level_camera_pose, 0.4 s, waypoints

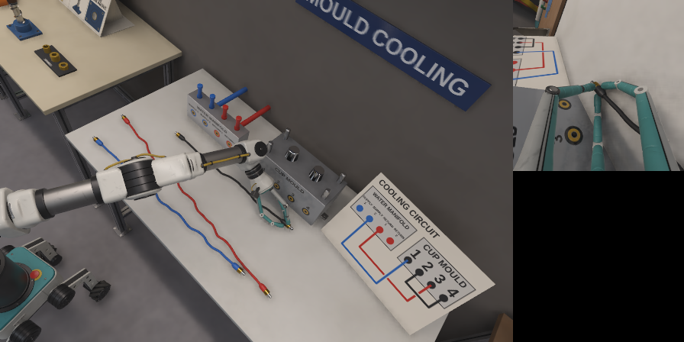R 283 1016 511, 61 59 -53, -44 81 38, 15, tips 0 -13 199, 13 5 199, -13 5 199. Base. Camera 1030, 14 81 57, 98 -18 0
R571754378561559447456581538015t500500500i500500500m500500500 B500500500

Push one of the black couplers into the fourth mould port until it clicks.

R571751377561559447455581538000t500504499i492497497m508498498
